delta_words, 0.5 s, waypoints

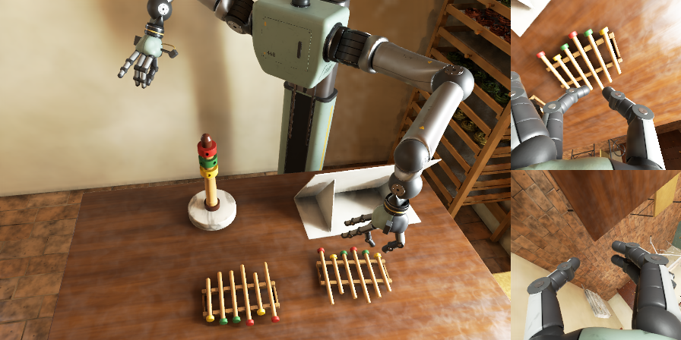R -357 633 1106, -29 87 -40, -23 -47 -85, 48, tips 0 -34 145, 23 32 146, 0 31 147, -23 102 129. L 370 870 631, -4 100 -6, 88 1 -47, 18, tips 0 19 145, 23 -103 128, 0 -17 146, -23 -98 133. Base. Camera 1036, 1 68 73, 100 -2 0

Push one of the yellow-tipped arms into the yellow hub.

R right 0 open 1t500500500i500500501m500500500r500500500 L right 49 down 104 away 10 tipaway 4 ccw 30 tipright 1t500500500i500500500m500500500r500495495 B500500500
